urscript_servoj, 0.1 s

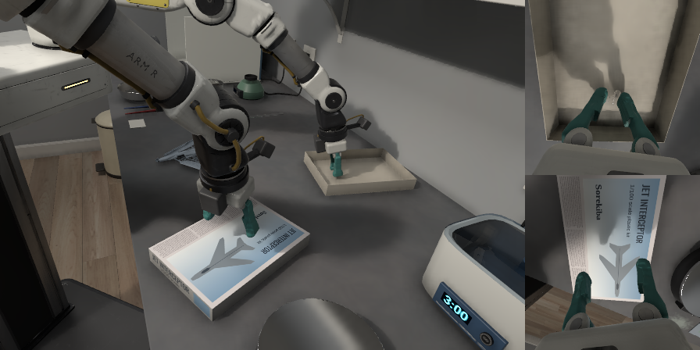R joints 7 66 42 89 -47 37 -33, 475 50 856, 1 21 -98, 100 -9 -1, 64. L joints 24 84 -3 47 4 34 -3, 587 430 783, 24 11 -97, 42 -91 0, 15. Torso joints 708. Camera 660 -346 1215, -28 80 -53, 93 37 7
servoj([0.1159, 1.1556, 0.7353, 1.5609, -0.8172, 0.6467, -0.5806]) # right
rq_move(27) # right
servoj([0.4266, 1.4658, -0.0437, 0.8247, 0.0738, 0.5856, -0.0436]) # left
rq_move(201) # left
set_torso([0.708])

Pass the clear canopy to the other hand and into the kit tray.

servoj([0.4271, 1.4917, -0.0441, 0.7939, 0.0737, 0.5898, -0.0425]) # left
rq_move(218) # left
